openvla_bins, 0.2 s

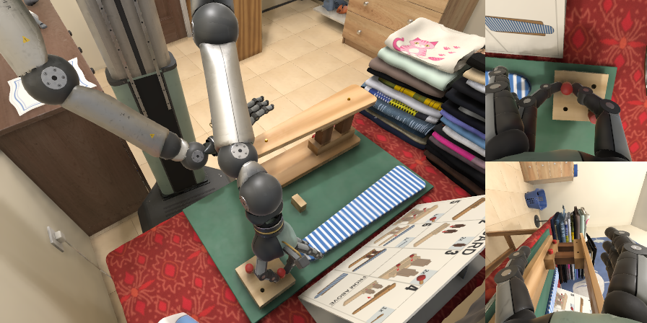R 61 -116 889, 82 -43 36, -2 -66 -75, 119, tips 0 -69 145, 23 67 147, 0 67 147, -23 67 147. L 86 245 661, 23 80 55, -83 46 -32, 12, tips 0 17 144, 23 -91 138, 0 -13 146, -23 -89 140. Camera 730, -6 -64 -76

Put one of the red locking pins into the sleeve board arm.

128 128 128 128 128 128 241 128 128 128 128 128 128 128 128 128 128 128 128 128 128 128 128 128 128 0 128 128 128 128 130 129 128 128 128 128 129 128
